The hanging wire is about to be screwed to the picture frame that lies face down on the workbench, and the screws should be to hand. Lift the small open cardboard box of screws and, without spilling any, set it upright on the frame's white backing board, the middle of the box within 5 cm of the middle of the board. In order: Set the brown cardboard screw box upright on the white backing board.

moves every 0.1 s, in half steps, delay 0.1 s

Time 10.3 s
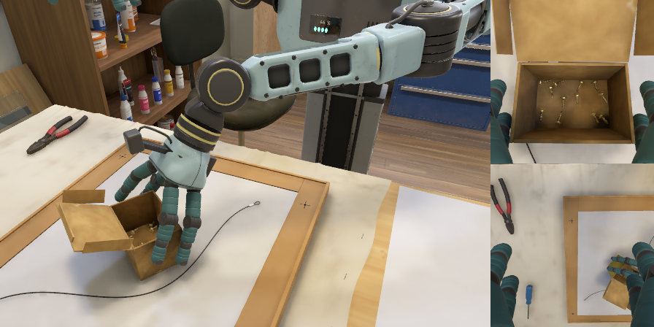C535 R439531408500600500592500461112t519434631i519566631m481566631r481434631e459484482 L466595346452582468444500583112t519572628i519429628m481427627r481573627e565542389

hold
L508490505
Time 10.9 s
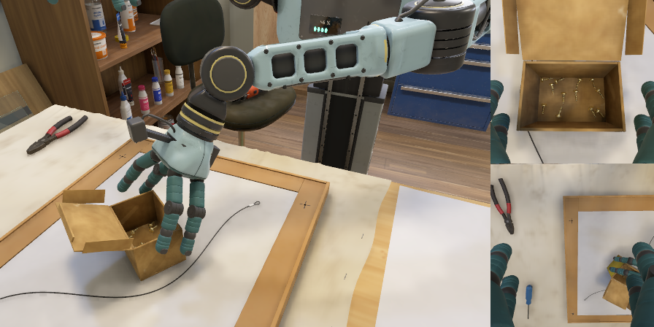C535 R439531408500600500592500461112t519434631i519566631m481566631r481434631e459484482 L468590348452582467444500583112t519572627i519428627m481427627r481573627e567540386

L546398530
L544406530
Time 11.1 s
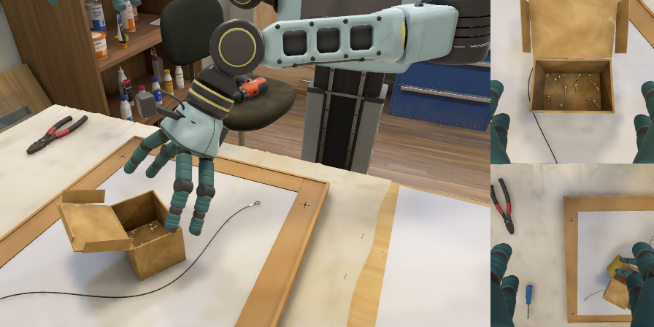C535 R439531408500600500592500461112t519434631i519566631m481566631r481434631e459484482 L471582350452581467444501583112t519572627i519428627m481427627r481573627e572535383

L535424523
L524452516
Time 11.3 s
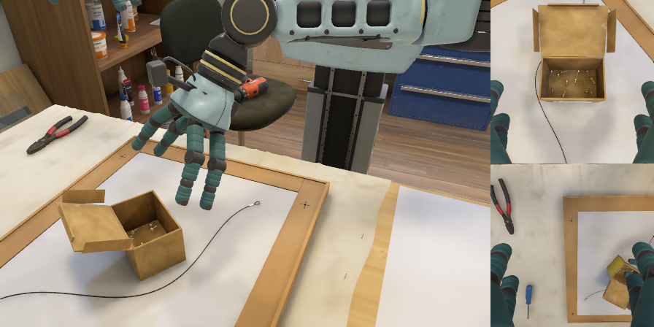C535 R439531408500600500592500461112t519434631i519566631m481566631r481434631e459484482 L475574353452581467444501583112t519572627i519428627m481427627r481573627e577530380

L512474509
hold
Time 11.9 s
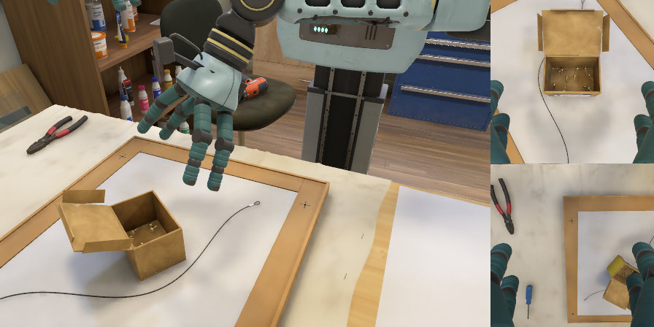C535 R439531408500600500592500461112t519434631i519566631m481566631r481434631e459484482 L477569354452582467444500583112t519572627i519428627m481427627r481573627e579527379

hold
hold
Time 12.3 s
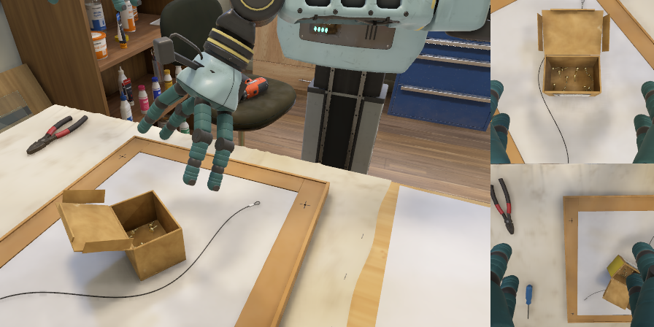C535 R439531408500600500592500461112t519434631i519566631m481566631r481434631e459484482 L477569354452582467444500583112t519572627i519428627m481427627r481573627e579527379

done
